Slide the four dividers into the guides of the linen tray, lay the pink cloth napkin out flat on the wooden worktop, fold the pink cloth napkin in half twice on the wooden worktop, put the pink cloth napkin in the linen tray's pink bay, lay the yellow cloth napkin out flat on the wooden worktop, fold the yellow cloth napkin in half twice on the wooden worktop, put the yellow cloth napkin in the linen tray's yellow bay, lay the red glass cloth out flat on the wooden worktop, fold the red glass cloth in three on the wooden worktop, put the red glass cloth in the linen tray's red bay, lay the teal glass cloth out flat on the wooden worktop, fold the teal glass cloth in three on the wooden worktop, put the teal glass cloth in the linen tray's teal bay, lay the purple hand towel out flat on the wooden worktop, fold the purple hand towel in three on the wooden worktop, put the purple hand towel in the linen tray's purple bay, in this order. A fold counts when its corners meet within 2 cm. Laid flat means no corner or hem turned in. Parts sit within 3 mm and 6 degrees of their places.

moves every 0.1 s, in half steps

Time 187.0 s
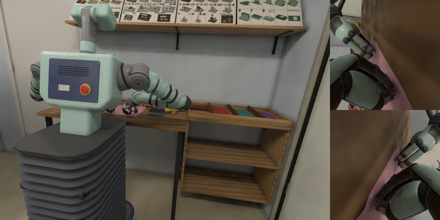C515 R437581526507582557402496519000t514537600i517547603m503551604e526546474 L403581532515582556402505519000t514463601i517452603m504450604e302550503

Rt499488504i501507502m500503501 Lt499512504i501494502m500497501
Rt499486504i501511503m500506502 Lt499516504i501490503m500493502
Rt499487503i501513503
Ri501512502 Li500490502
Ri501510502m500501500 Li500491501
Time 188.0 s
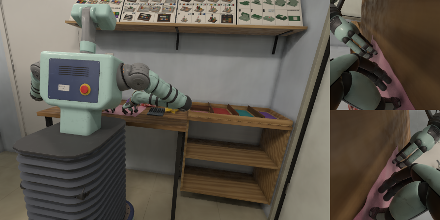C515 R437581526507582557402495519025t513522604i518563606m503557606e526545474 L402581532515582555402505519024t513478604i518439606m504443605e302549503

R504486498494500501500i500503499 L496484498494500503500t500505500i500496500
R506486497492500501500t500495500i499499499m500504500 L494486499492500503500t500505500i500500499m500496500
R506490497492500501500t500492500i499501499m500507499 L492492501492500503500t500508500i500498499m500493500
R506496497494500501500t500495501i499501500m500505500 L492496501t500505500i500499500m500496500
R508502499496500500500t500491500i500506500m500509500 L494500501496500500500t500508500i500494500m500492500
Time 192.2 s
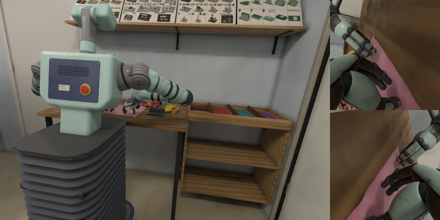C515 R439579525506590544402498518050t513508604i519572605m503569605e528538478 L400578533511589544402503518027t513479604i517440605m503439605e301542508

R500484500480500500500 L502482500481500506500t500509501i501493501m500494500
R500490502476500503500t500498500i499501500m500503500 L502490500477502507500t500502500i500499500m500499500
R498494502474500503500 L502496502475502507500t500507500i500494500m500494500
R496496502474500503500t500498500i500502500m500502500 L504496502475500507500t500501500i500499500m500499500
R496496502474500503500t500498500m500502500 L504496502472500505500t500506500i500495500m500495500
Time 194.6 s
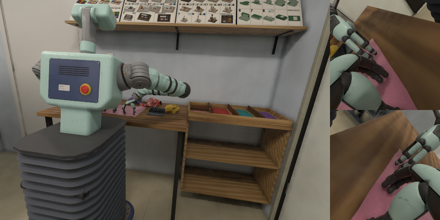C515 R438581526500600500402500518057t513505604i518574605m503574605e525529488 L401580533500600501402500519057t512496605i518426606m503426605e309534519

R500504500
R500504498
R500502498
R500502498
R500504498
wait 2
R500502498m501501501
hold
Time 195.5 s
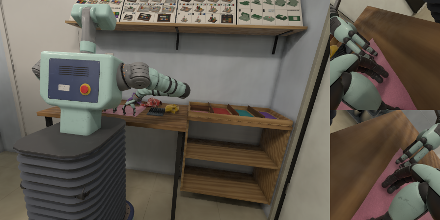C515 R438581526500600501402500518057t513504604i518574605m503574605e525530488 L401580533500600501402500519057t512496605i518426606m503426605e309534519

Rm501502501
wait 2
Rt500505500i500497500m500499500
Rt500513500i500492500m500496500
Rt501520499i500488500m500493500
Rt501518498i500489499m500493499
R500504498t501514498i500491499m500493499
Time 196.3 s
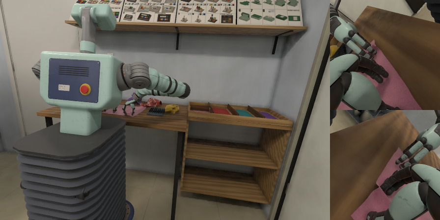C515 R438581526500600501402500518034t513519604i518564605m504568605e524530488 L401580533500600501402500519057t512496605i518426606m503426605e309534519

Rt500506499m500494499
R502502498t500501500i500497500m500496500
Rt500494501i500502501m500500501
Rt499489502i500506501m500504501
Rt499488502i500507501m500505501
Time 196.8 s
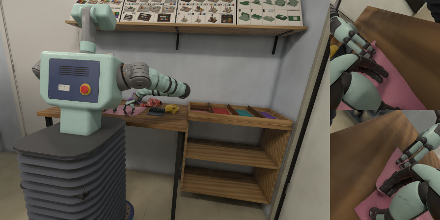C515 R438581526499600501402499518029t513521604i518561605m504564605e525530488 L401580533500600501402500519057t512496605i518426606m503426605e309534519

Rt499488501i500508501m500505501
Rt500489500i500506500m500502500
Rt500490500
hold
Rt500504500i500498500m500499500
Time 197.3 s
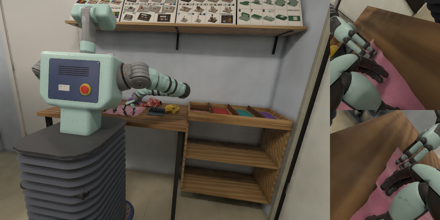C515 R438581526500600501402500518047t512509604i518569605m504568605e525530488 L401580533500600501402500519057t512496605i518426606m503426605e309534519

R500502498t501514499i500492500m500496500
Rt502522497i500488499m500494499
Rt502522496i500487498m500494499
R502502498t501516496i500489498m500493499
Rt500505499i500494499
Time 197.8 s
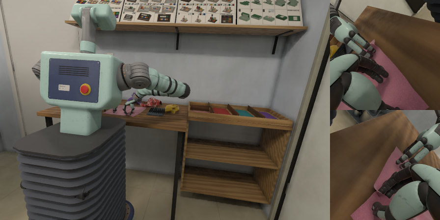C515 R438582526500600501402500518016t514530602i518557604m504561604e525530488 L401580533500600501402500519057t512496605i518426606m503426605e309534519

R502502498t499484504i500508502m500503502
Ri500512502m500506502
R500498498i500514502m500507502
Rt499490501i500510501m500506501
Rt499492500i500506500
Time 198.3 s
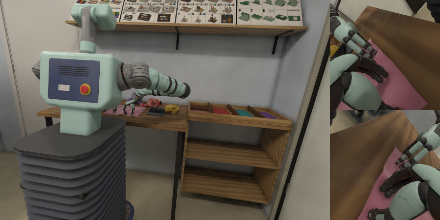C515 R438581526500600501402500518033t513519604i517565606m504564605e525530488 L401580533500600501402500519057t512496605i518426606m503426605e309534519

Rt499492500
Rt499493500m499502500
Ri501500500
Ri501499500
Ri501498501m500501501
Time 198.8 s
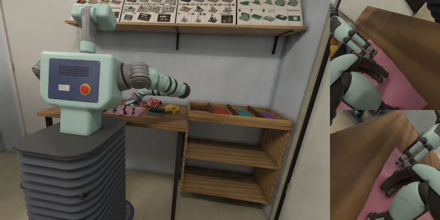C515 R438581526500600501402500518040t512514604i518568605m503565605e525530488 L401580533500600501402500519057t512496605i518426606m503426605e309534519

Ri500497501m500500501
Ri500497500
Rt501502500i500496499
Rt501504500i500496499m500499500
Ri500497500
R500504498t501503500
Rt500503500
hold
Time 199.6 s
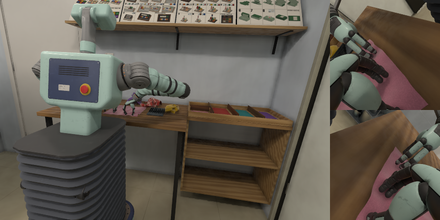C515 R438581526500600501402499518036t512515604i518563606m503564605e525530488 L401580533500600501402500519057t512496605i518426606m503426605e309534519

Ri500501500m501499500
Rt501503500
hold
R502502498
Ri499500500
R500504498
hold
Rm499500500
hold
R500502498
hold
Rt500500501
R500504498
Ri501500500
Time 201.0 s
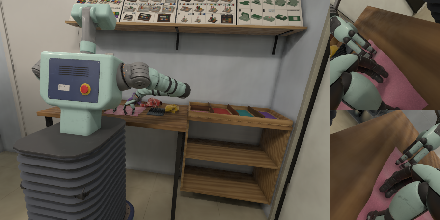C515 R438581526500600501402500518034t512516605i517563605m503563605e524529488 L401580533500600501402500519057t512496605i518426606m503426605e309534519

Rt501500500
R502504500
hold
R500502498
Rt500499500
Ri499500500
R500504498
Rt500499499
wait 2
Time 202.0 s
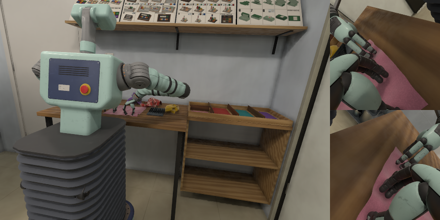C515 R438581526500600501402500518035t513515604i517563605m503563605e524530488 L401580533500600501402500519057t512496605i518426606m503426605e309534519

R502502498t500499500m501501500
hold
hold
R500504498
Rt500500501
Ri501500500
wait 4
R502502498
hold
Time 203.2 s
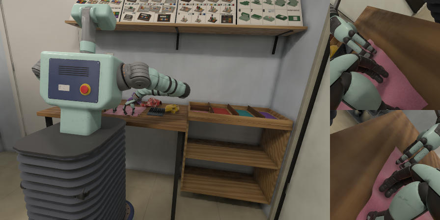C515 R438581526500600500402500518035t513516605i518563605m504564605e525529488 L401580533500600501402500519057t512496605i518426606m503426605e309534519

hold
R500504498
Ri499500500
hold
Rt501499500
hold
R500502500
hold
Rm499500500
R502504498
hold
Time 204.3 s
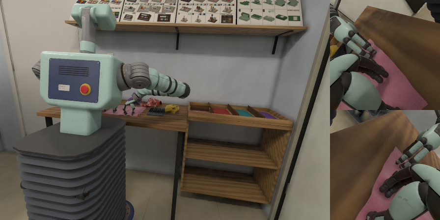C515 R438581526500600501402500518035t513515604i517563605m503564605e524530488 L401580533500600501402500519057t512496605i518426606m503426605e309534519

hold
Ri501500501
hold
hold
Rt499499500
hold
R500502498
hold
hold
Ri500500499
hold
hold
Rt499500501i500501500
R502500498
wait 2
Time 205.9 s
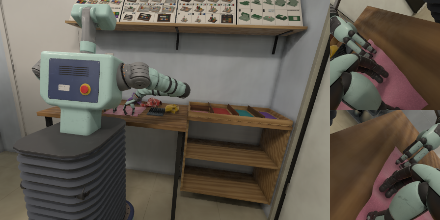C515 R438581526500600500402500518035t512516605i518563605m503563605e525529488 L401580533500600501402500519057t512496605i518426606m503426605e309534519

R500502498t500503500i500498500m500498500
Rt500504499i500499500m501500500
Rt501513497i500494499m501497499
R500500498t500503499i500497500m500497500
Rt501508499i500496500
R500500498t501515496i499490498m500495499
Rt502520494i499487497m500493498
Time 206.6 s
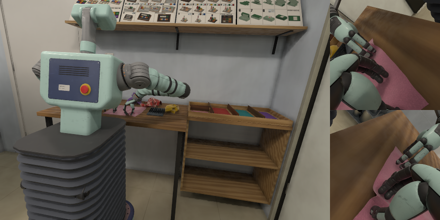C515 R438582526500600501402500518018t513528603i518557605m503559605e525530488 L401580533500600501402500519057t512496605i518426606m503426605e309534519

Rt501511497i500492498m500495499
Rt500500501i500499500
R500500498t499495502i500502501m500499501
Rt499494502m500500501
R500502498t499495502i500503501
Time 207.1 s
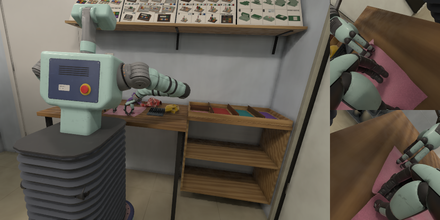C515 R438582526500600501402500518006t513534602i517550603m503554604e525530488 L401580533500600501402500519057t512496605i518426606m503426605e309534519

Rt500496502i500503501
Rt500496501m500501501
Rt500496501
R500502498t500495501i500503501m500502501
Rt500492502i501505502m500503501
Rt500491502i501505502
R502500498t500491501i500505501m500503501
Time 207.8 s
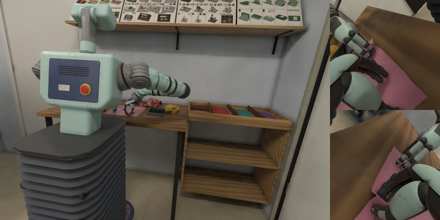C515 R438581526500600501402500518015t513527604i518553605m503556605e525530488 L401580533500600501402500519057t512496605i518426606m503426605e309534519

Rt500492501i500506501m500503501
R500502498t500495501i500503501m500499501
Rt500502500i500499500m500499500
Rt501510498i500494499m500497499
Rt501517495i500490497m500495498
R500500498
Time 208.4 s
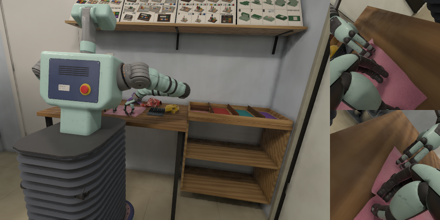C515 R438582526500600501402500518008t514531602i518550604m503553604e525530488 L401580533500600501402500519057t512496605i518426606m503426605e309534519

Rt500506499i500496499m500498500
Rt500499501i500500501
Rt500497502i500501501m500501501
Rt500496502
Ri500502501
Rm500500501
hold
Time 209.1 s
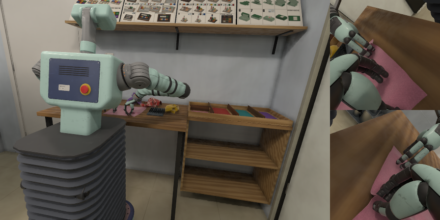C515 R438582526500600501402500518005t513532603i518549604m503551605e525530488 L401580533500600501402500519057t512496605i518426606m503426605e309534519

Rt499497501
Rt499498501i500500501m500497500
Rt500501500i500499500m500499500
Rt501508497i500495498m500497499
Rt501514495i500492497m500496498
hold
hold
Rt501510496
Ri499493497
Rm500498499
hold
Rt501510496
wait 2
